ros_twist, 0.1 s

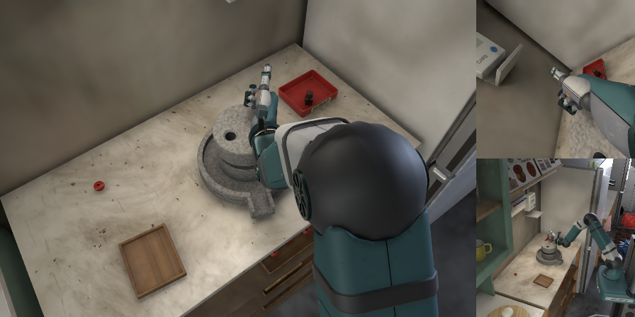R 607 -399 211, 100 -5 -2, -5 -96 -29, 0, tips 65 95 80, 21 38 61, 4 42 60. Base. Camera 214 19 789, 39 -40 -83, -76 -64 -5

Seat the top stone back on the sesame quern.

twist: {linear: {x: -0.001, y: 0.004, z: 0.033}, angular: {x: 0.00, y: 0.00, z: 0.00}}
gripper: {position: 0.000}
thumb: {thumb_x: 0.000, thumb_y: 0.000, thumb_z: 0.000}
index: {index_x: 0.000, index_y: 0.000, index_z: 0.000}
middle: {middle_x: 0.000, middle_y: 0.000, middle_z: 0.000}
cmd_vel: {linear: {x: 0.000, y: 0.000}, angular: {z: 0.00}}
